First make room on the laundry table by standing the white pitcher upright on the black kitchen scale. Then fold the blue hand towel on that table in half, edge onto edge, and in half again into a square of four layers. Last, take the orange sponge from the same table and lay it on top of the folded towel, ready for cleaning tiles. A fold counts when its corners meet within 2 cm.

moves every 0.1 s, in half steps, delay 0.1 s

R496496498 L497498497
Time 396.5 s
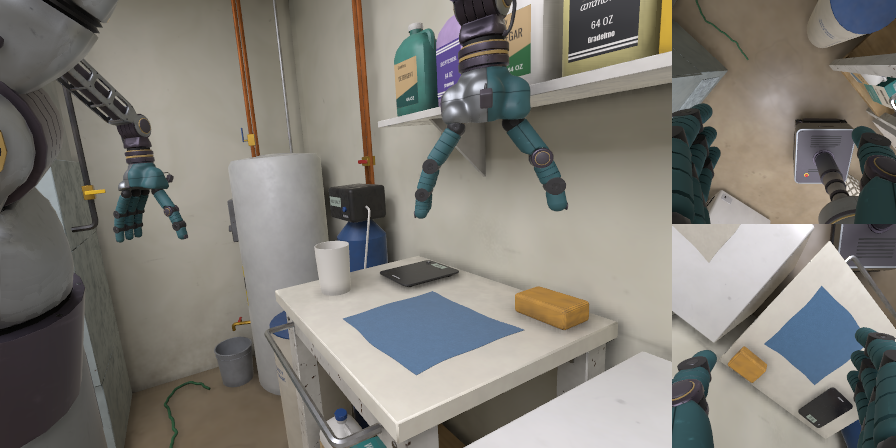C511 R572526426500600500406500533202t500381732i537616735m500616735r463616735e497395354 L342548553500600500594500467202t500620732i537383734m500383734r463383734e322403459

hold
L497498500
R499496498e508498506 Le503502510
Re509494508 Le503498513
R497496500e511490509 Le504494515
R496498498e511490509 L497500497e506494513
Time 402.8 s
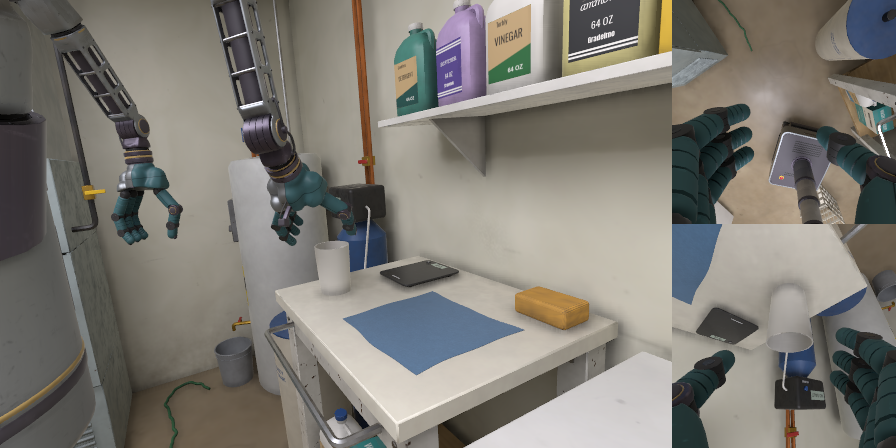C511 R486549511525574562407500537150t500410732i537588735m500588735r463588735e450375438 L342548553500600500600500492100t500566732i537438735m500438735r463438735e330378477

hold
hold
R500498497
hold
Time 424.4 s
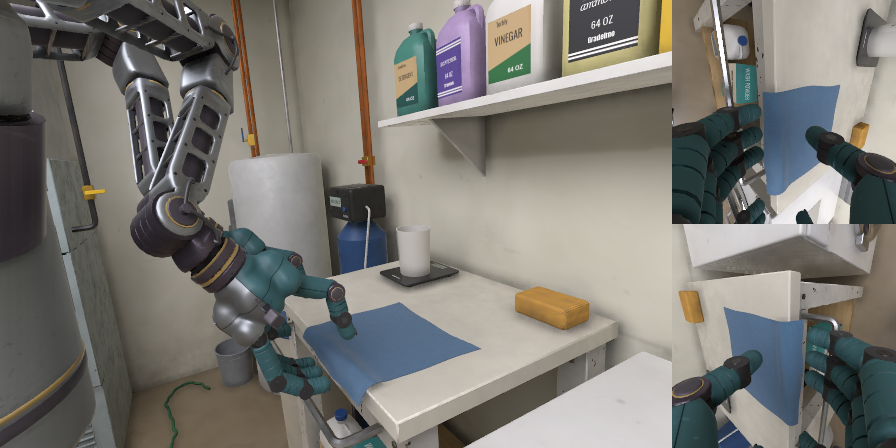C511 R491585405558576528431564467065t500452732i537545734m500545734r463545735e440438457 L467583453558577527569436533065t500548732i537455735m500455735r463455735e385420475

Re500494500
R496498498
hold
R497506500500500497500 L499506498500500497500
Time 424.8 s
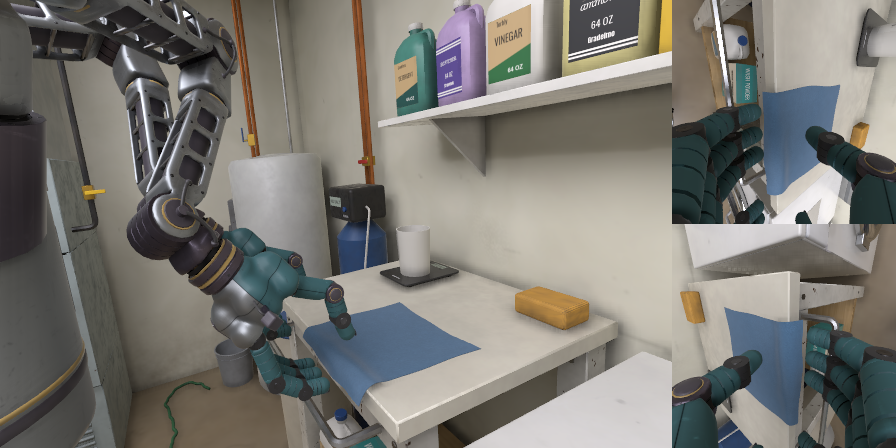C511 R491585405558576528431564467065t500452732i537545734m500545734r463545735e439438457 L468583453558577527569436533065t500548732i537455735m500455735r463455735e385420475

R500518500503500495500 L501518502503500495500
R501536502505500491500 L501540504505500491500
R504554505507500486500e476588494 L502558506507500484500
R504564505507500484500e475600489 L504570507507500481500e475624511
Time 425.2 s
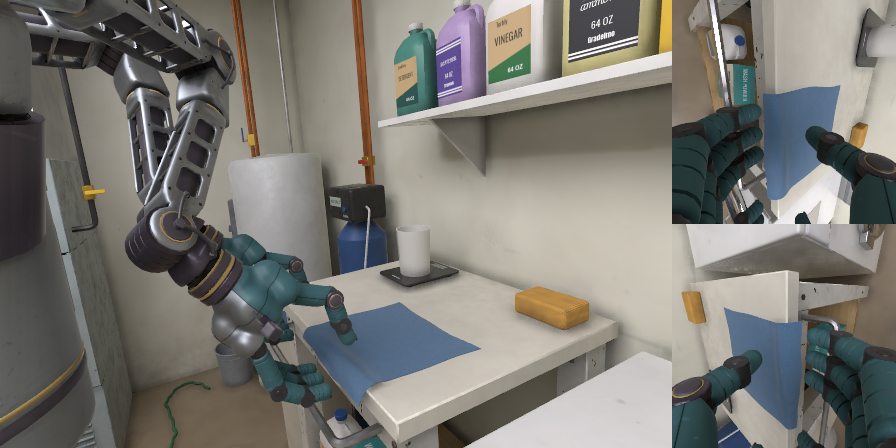C511 R491589405561574529433567469065t500452732i537545734m500545734r463545735e437445457 L468587454560575529568433532065t500548732i537455735m500455735r463455735e384428477

R504566505509500482500e476604484 L504574507509500479500e477626504
R512558505507500484500e483584483 L509562511509500482500
R521544509505500488500 L517548511507500486500
R529524512 L527526517504500492500
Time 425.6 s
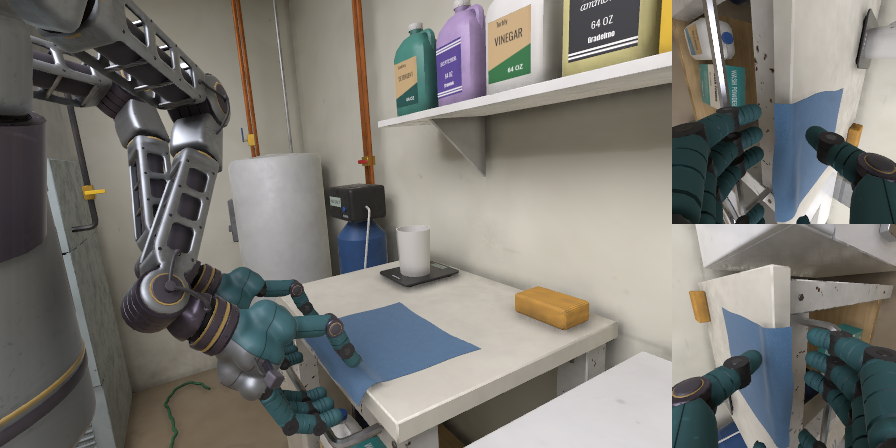C511 R494604407571563533443578473065t500452732i537545734m500545734r463545735e431469453 L471603456570563533557422527065t500548732i537455735m500455735r463455735e380456477

R533510517 L533512514
R533498517 L531498516
R526496512t500501500r500498500 L526496512t500499500i500502500m500502500r500502500
R512492505500500500500 L514492507t500498500
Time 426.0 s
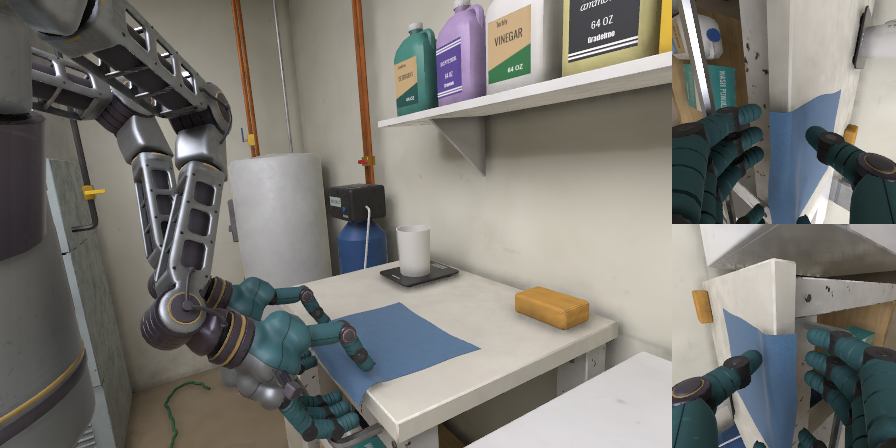C511 R501607410571561534445579474065t500452732i537545734m500545734r463545735e433469453 L477606459572561534555421526065t500548732i537455735m500455735r463455735e380458476

R500488500t500505499i500498500m500498500r500497499 L503488500t500499500i500501500m500501500r500501500
R495486497t500503500m500497500r500496500 L495486497
R495486497t500505500i500496500m500495500r500495500 L492486496t500496499i500503499m500503499r500503499e503492500
R496488498t500504500i500496500r500495500 L493486498t500497500i500504500m500504500r500504500
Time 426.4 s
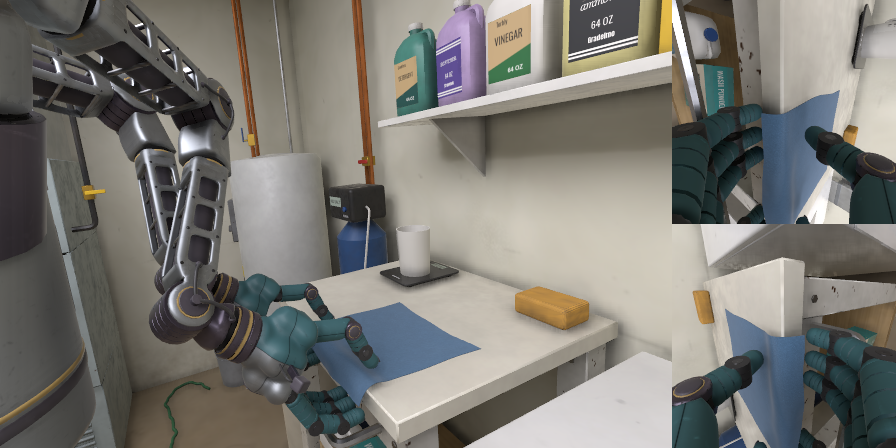C511 R502605410571562534444579474060t500455732i537544734m500543734r463542735e434467453 L479605460571561534556421526062t500547732i537456735m500456735r463456735e381456476

R496488498t500505500i500496500m500496500r500495500 L496488498t500495500i500505500m500505500r500505500
R495488497t500505500i500496500m500496500r500495500e504492502 L496488498t500496500i500504500m500504500r500504500
R492486496t500505500i500495500m500496500r500495500 L495488497t500496500i500505500m500505500r500505500
R493486498t500505500m500496500r500495500 L495486497t500496500i500505500m500505500r500505500
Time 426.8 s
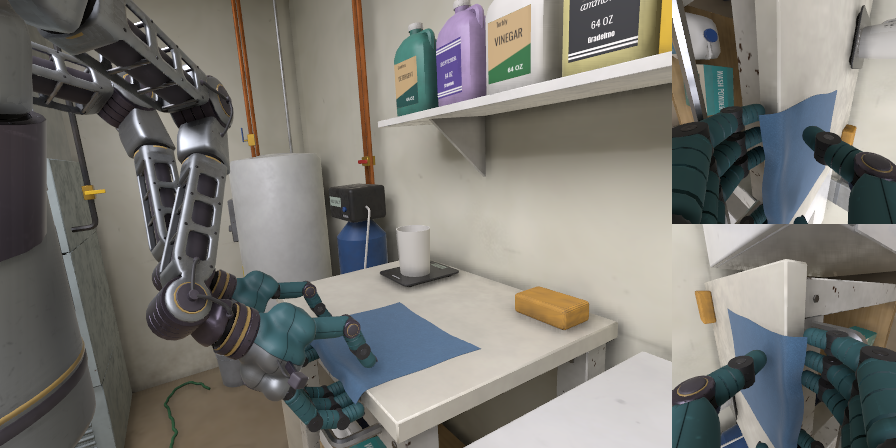C511 R502603410571562534444579474051t500460732i537540734m500539734r463537735e434466454 L478603460571561533556421526054t500542732i537461734m500461734r463461734e381455476

R493488498t500505500i500495500m500496500r500496500 L495486497t500495500i500505500m500505500r500505500
R495488497t500504500m500496500r500495500 L493488498i500505500m500505500r500505500
R495488497t500504500i500495500m500496500r500496500 L495488497t500495500i500505500m500505500r500505500
R495488497t500504500m500496500r500495500 L495488497t500496500i500505500m500505500r500505500
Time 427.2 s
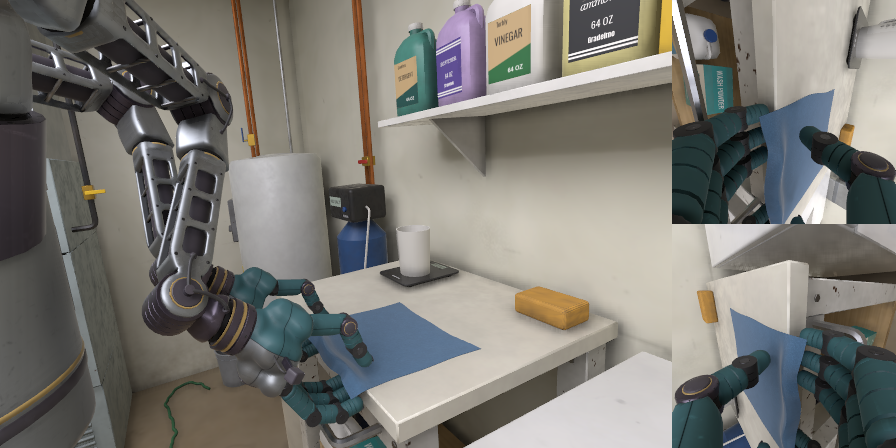C511 R501601410571562534444579474040t500466732i537534734m500534734r463530735e433464454 L477601460571561534556421526042t500537732i537467734m500467734r463467734e381453477

R495488497t500504500i500495500m500495500r500496500 L495486497t500495500i500505500m500505500r500505500
R495490497t500504500r500495500 L493490498t500496500i500505500m500505500r500505500
R495494497t500504501i500495501m500495501r500495500 L493494498t500495500i500505500m500505500r500505500
R495496497t500504501r500495500 L495498497t500491500i500505500m500505500r500505500
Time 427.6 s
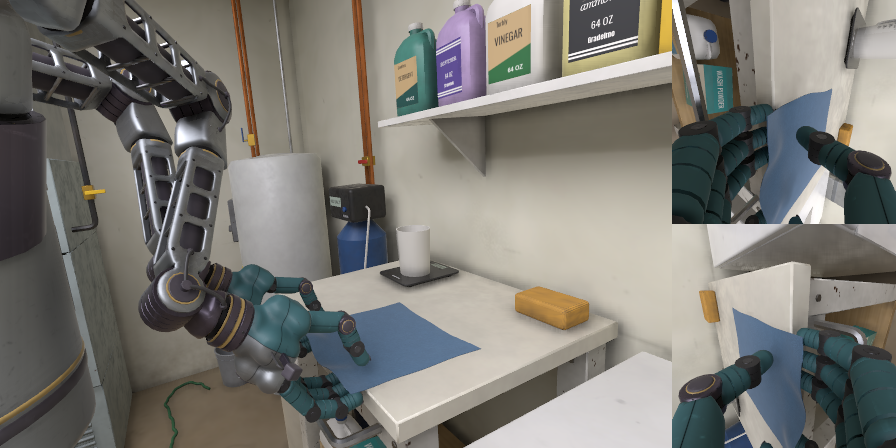C511 R500599410571562534444579473032t500469732i537529734m500529734r463526735e433464454 L477599459571561534556421526032t500533731i537472734m500472734r463472734e380451478

R495498497t500504500i500495500m500495500r500495500 L495498497t500495500i500505500m500505500r500505500
R495500497t500506500i500494500m500494500r500495500 L495498497t500496500i500505500m500505500r500505500
R493500498t500506500i500494500m500494500r500496500 L495498497t500496500i500505500m500505500r500505500
R493498498t500505500i500495500m500494500r500495500 L495498497i500505500m500505500r500505500
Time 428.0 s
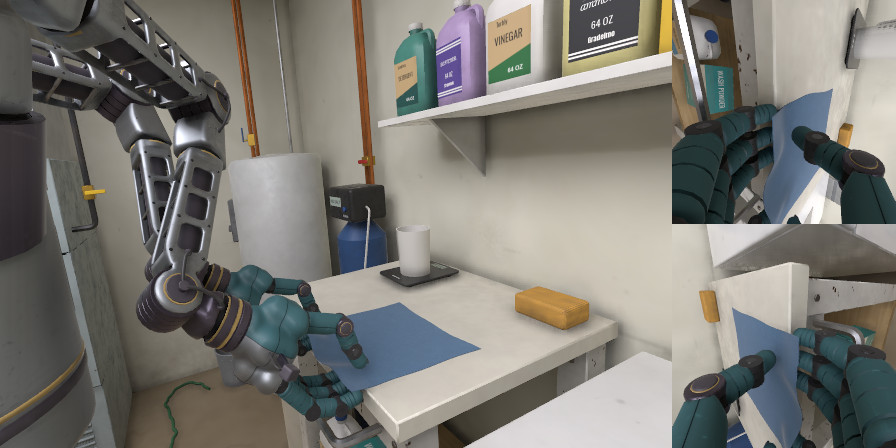C511 R499600409571562534444579474022t500474732i537524735m500524735r463520735e432464454 L476599459571561534556421526020t500526731i537478734m500478734r463478734e380452478

R495498497t500506500i500495500m500494500r500496500 L495498497t500496500i500505500m500505500r500505500
R496498495t500506500i500494500m500494500r500495500 L495498497t500496500i500505500m500505500r500505500
R495498497t500506500i500495500m500494500r500495500 L495498497t500496500i500505500m500505500r500505500
R495498497t500506500i500494500m500494500r500495500 Lt500496500i500505500m500505500r500505500
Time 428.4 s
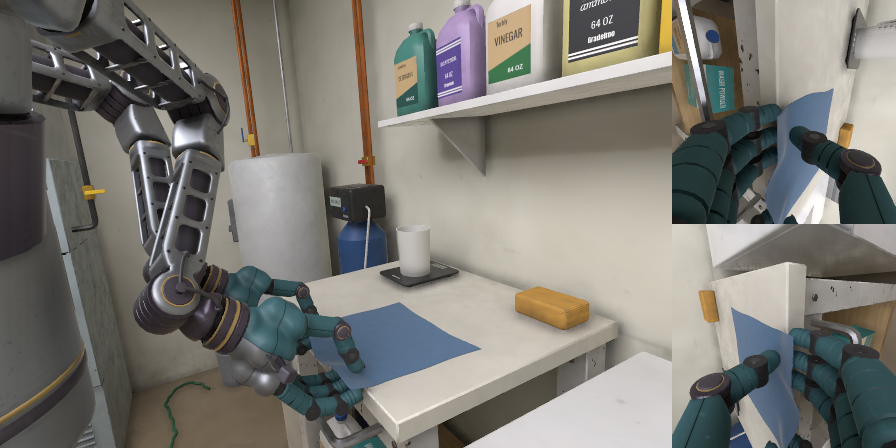C511 R498600409571561534444579474006t500482732i537517735m500516735r463514735e432465454 L475600458571561534556421526009t500522731i537485735m500484735r463484735e379453478

Rt500506500i500494500m500494500r500494500 Lt500496500i500505500m500505500r500505500
Rt500506500i500494500m500494500r500494500 Lt500496500i500505500m500505500r500505500
Rt500507499i500494500m500493499r500494500 Lt500496500i500505500m500505500r500505500
Rt500502499i500494500m500497499 Lt500496500i500505500m500506500r500505500
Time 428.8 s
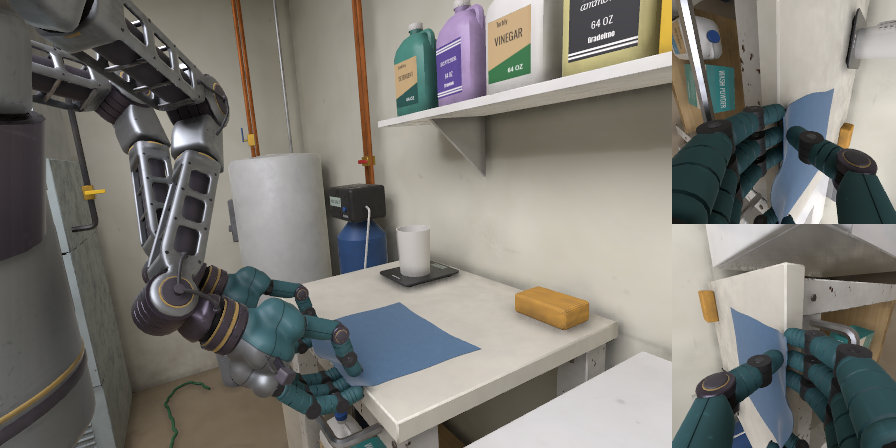C511 R498600409571561534444579474000t500485733i537511735m500513736r463509735e431465454 L475600458571561534556421526001t500518732i537490735m500489735r463489735e379453478

Rt500507497i500498499m500493497r500498499 Lt500495500i500504500r500504500
Rt500512495i500496498m500490496r500496498 Lt500498499i500501500m500503499r500501500
Rt500517493i500495497m500488495r500494497 Lt500492497i500503499m500506498r500503499
Lt500487495i500505498m500509496r500506498
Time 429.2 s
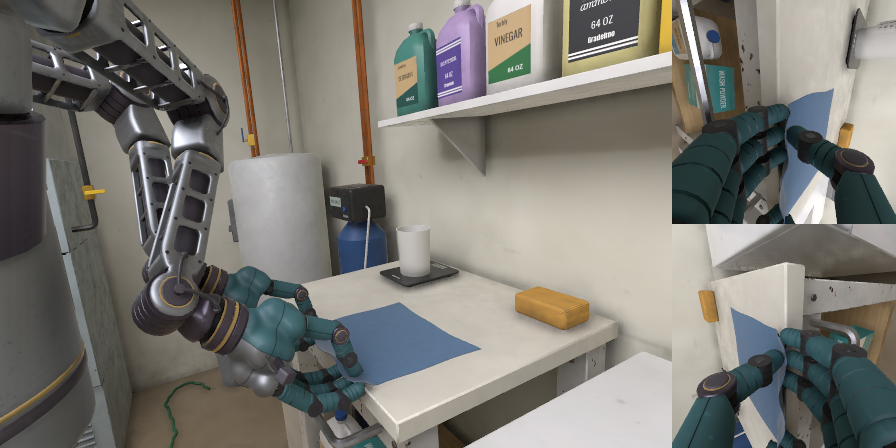C511 R498600409571562534444579474000t500485733i537506734m500513736r463504734e431465454 L475600458571561534556421526000t500518733i537494735m500490736r463494735e379453478

R500498497 Lt500485494i500507497m500511496r500507497
L499496498t500485494i500505498
hold
hold
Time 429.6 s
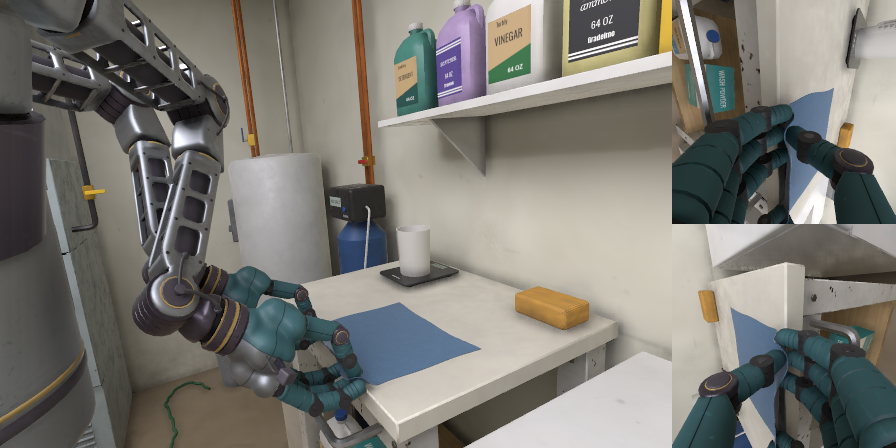C511 R498600409571561534444579474000t500488733i537502732m500515737r463501733e432465454 L475600458571561533556421526000t500516732i537500732m500489736r463498733e379453478

hold
R499496498 Le490510503
Le468522511
Le452530517
Le442538518
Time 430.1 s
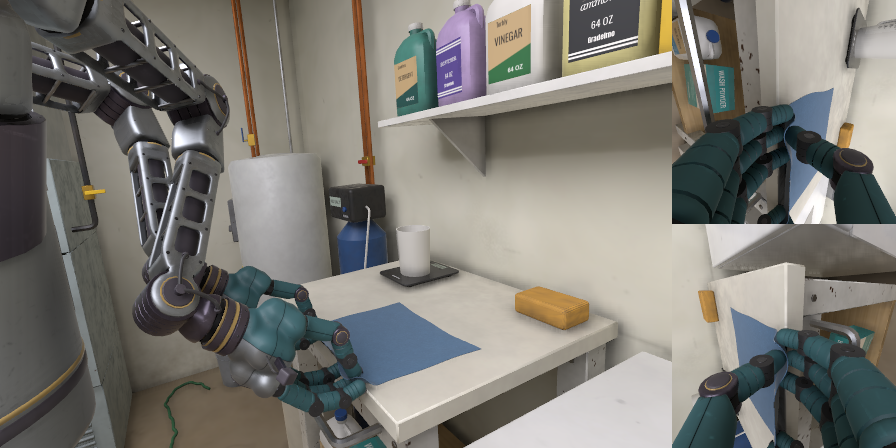C511 R498600409571562534444579474000t500488733i537502732m500515737r463501733e432465454 L475600458571562534556421526000t500516732i537501732m500489736r463499733e374455480

L497496503e439538517
Le441540513
Lm500512495e437544511
Le438546507
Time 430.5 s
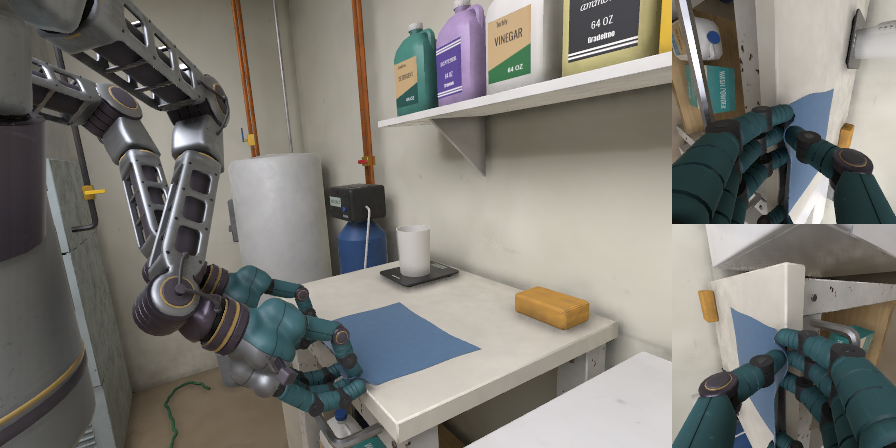C511 R498600409571562534444579474000t500488733i537502732m500515737r463501733e432465454 L475600458571562534556421526000t500515732i537501732m500489737r463499733e366461482

Le440544506
L497496503e444544502
R506488500498500504500e517480504 L504490505498498501500e469518503
R514478504496500508500e528454508 L513478510497498505500e501480504
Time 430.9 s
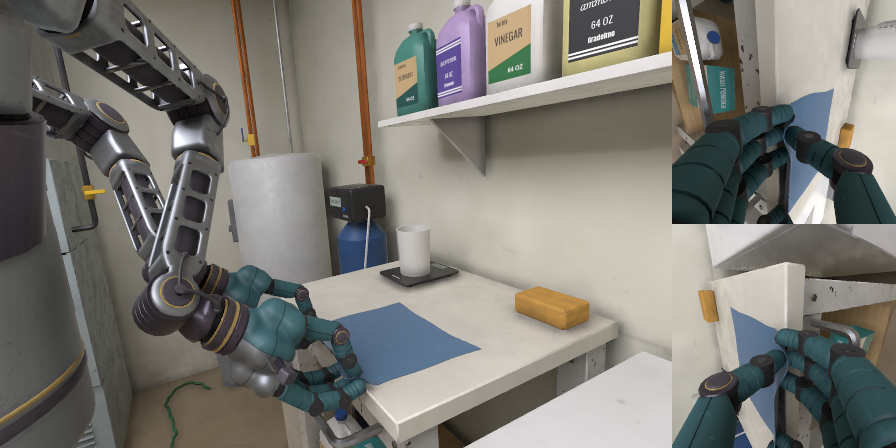C511 R498600409571562534444579473000t500488733i537502732m500515737r463501733e432464454 L475600458571562533556422526000t500515732i537501732m500489736r463499733e354469483

R530462511494502515500e543414511 L530464517493500514500
R544450518491502521500e554376512 L543450524491500521500
R557438525488500523500t500510495i500501500m500486495r500499499e539358509 L552442527489500525500
R558440522488500526500e518360503 L556440526488500526500e555416493
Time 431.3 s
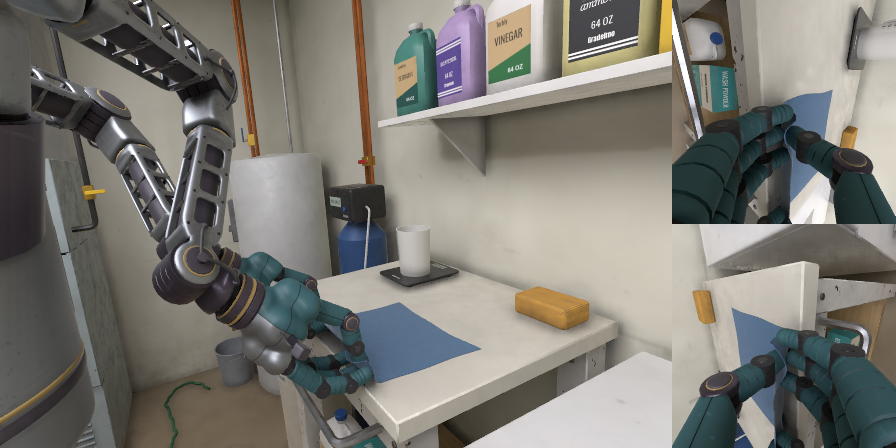C511 R505593412564571531436570470000t500490732i537502732m500516737r463502733e441442457 L482593462564570531564429530000t500515732i537501732m500489736r463498733e365451484

R556440521490502522500t500511495m500485495r500498499e522372495 L556442526488500523500e592370470
R555442522492502515500t500512495e540382485 L556444526490500519500
R562448524493502511500t500512494i500499500r500497499e550394476 L568442532495500512500
R567460524495502509500e557410471 L570454530495498512500
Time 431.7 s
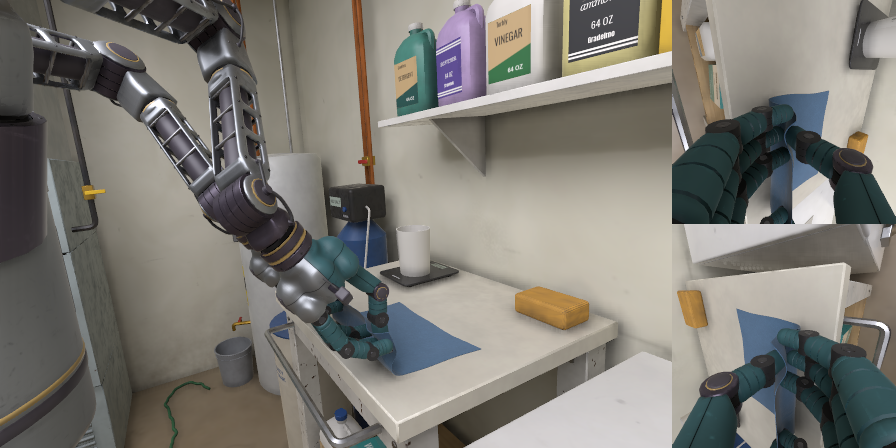C511 R515583417553581526427559465000t500490732i537503732m500516737r463502733e446423455 L492584466554580526572440534000t500515732i537501732m500488736r463499733e378433480

R569470526496500508500e560430468 L565472531495498512500
R568482529496500508500e563444466 L568480534496500511500
R566498526495502507500e560466468 L564500530496500511500
R562510524497502505500 L560510531498498510500
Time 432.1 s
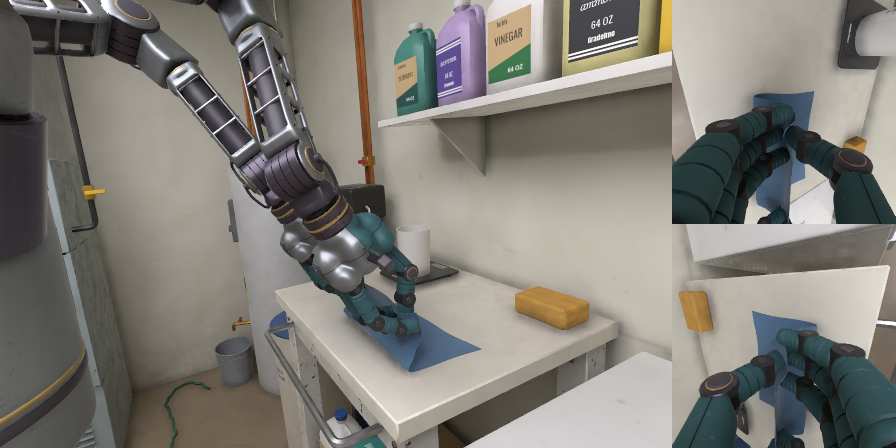C511 R531578424546586522422551463000t500490732i537502732m500516737r463502733e462405447 L509578473547586521577448537000t500515732i537501732m500488737r463498733e400417465

R554520520497500505500 L552520527501498507500
R547526518498500504500 L543526524501500504500
R533522514500500503500 L530522520e533542475
R518514509 L518512516501498502500e506544500
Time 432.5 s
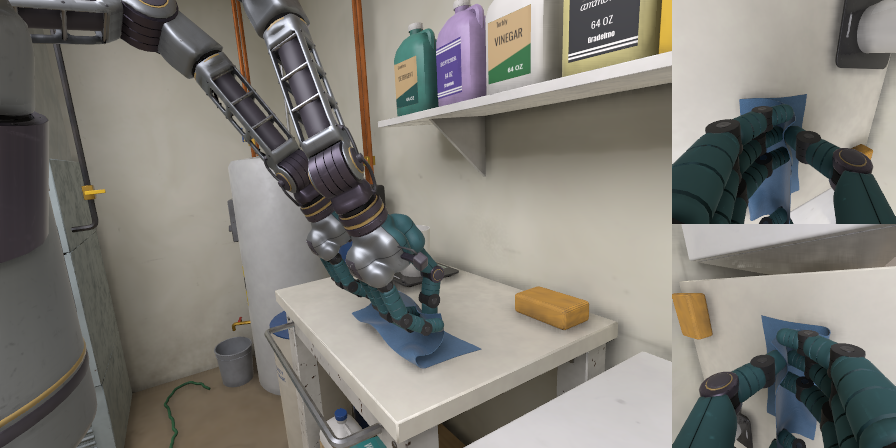C511 R542583428543588520421547462000t500490732i537502732m500516737r463502733e469405444 L519583477543588519580453538000t500515732i537501732m500488737r463498733e411419454

R505504503 L506504510e498534507
Le501520502
hold
hold
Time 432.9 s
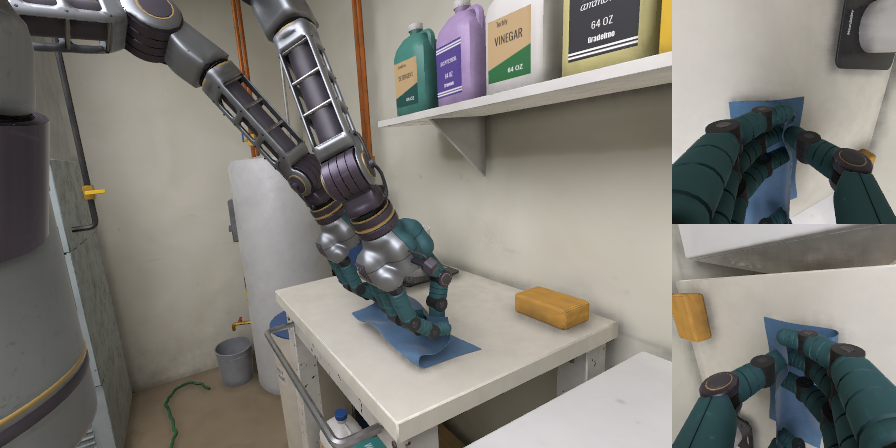C511 R544585429542588520420547462000t500490732i537502732m500516737r463502733e472406442 L523585479542589520580454538000t500515732i537501732m500488737r463498733e412424454

hold
hold
hold
hold
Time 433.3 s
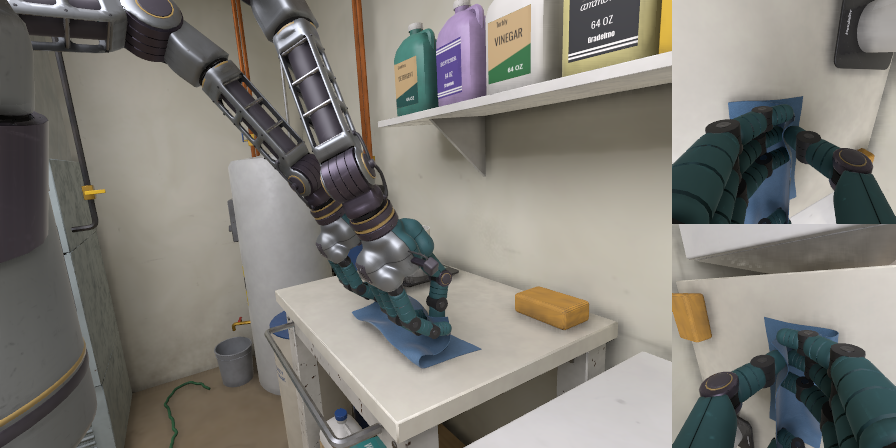C511 R544585429542588520420547462000t500490732i537502732m500516737r463502733e472407443 L523585479542588520580453538000t500515732i537501732m500488737r463498733e413423454

R497498497
hold
R502502499 L498500504
R507508502 L502504506
R515514506 L512514508
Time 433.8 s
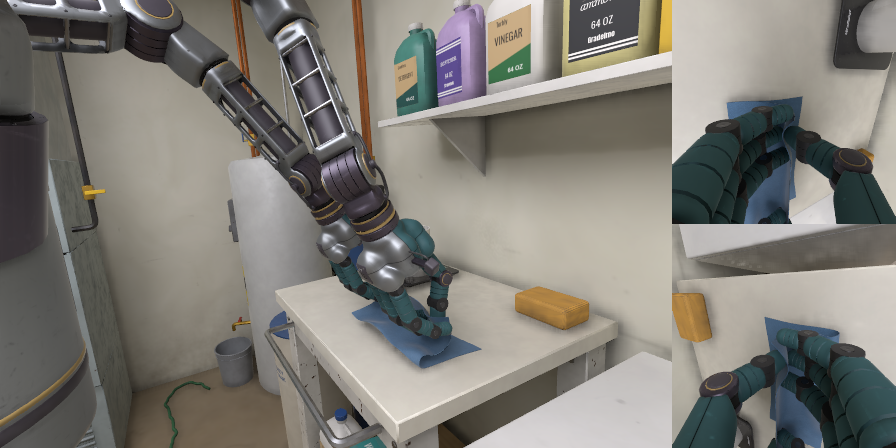C511 R545585430542588520420547462000t500490732i537502732m500516737r463502733e472407443 L523585479542588520580453538000t500515732i537501732m500488737r463498733e413424454

R521520506 L519520510502500499500
R521524506 L519524510
R515526506 L515526508
R509524505t500507496i500504501m500489496r500502500 L509524508t500492496i500495501m500508496r500498500
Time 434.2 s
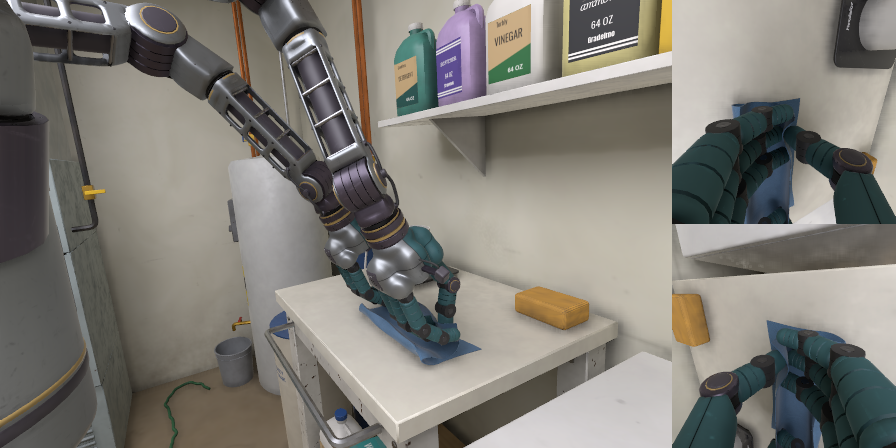C511 R550590431542588520420547462000t500490732i537502732m500516737r463502733e475411442 L528590481542588520580453538000t500515732i537501732m500488737r463499733e414431454

R507520502t500503498i500505501m500490496r500504500 L505520506t500494498i500493502m500505497r500495501
R508506504t500493500i500512502m500499497r500512501 L506506508t500503499i500484502m500496498r500486501
R511494507t500487500i500516502m500506497r500517501 L508496506t500511500i500481502m500490498r500481501
R513486510t500479500i500519502m500513497r500524501 L512486508t500519500i500480501m500483498r500475501
